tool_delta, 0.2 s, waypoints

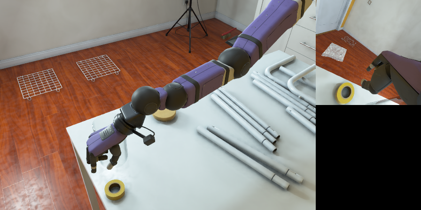R -155 620 478, -14 99 -6, -90 -16 -40, 12, tips 15 25 122, 15 69 123, 6 36 87, -9 31 78, -19 32 70. Camera 1529, 0 63 77, 100 0 0

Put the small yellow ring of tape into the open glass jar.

R500497520500500500501t500500500i500500500m500499500r500500499l500500501
